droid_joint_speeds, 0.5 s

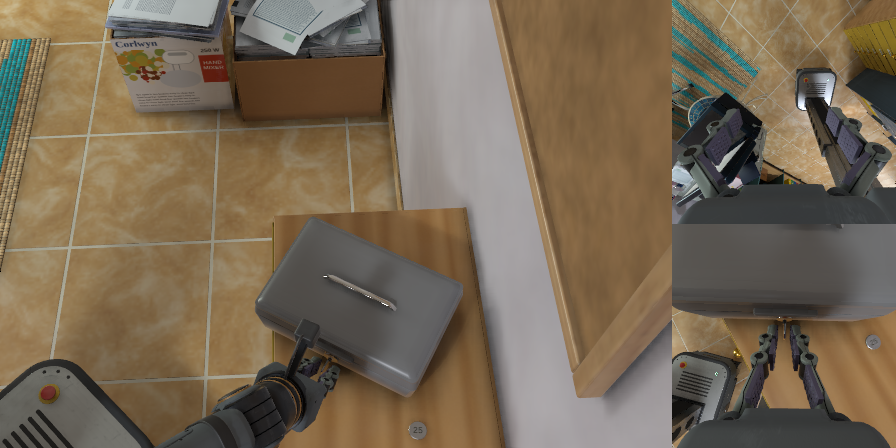R joints -27 57 85 84 -25 -39, 430 -483 40, 61 13 -78, 25 -97 3, 16. L joints -2 134 119 130 -69 22, 402 337 432, 0 0 -100, 0 -100 0, 106. Torso joints 897. Camera 188 -743 998, 38 36 -85, 67 -74 -1

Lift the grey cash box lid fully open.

[-0.31, 0.36, 0.14, 0.46, 0.23, 0.11, 0.50, 0.00, -0.01, 0.00, -0.01, 0.00, 0.00, 0.00, 0.000]
